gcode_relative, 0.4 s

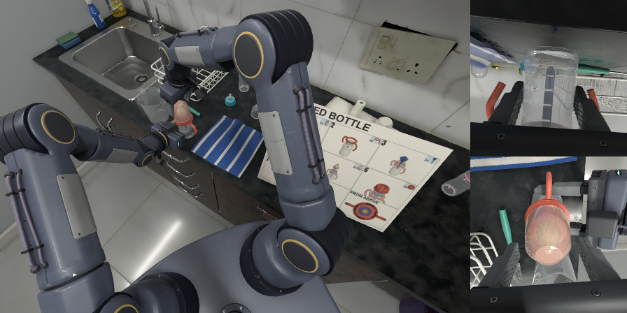R 601 -62 160, 20 13 -97, -55 83 0, 70. L 603 -64 50, 54 -76 -37, 82 58 0, 56. Base. Head -23 59. Camera 37 -26 716, 47 -20 -86, -39 -92 0

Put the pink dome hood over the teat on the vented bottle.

T1 G91 G1 X-3.2 Y-1.1 Z26.8
T2 G91 G1 X0.0 Y0.0 Z0.0 A0.0 B0.0 C0.0 S46.1
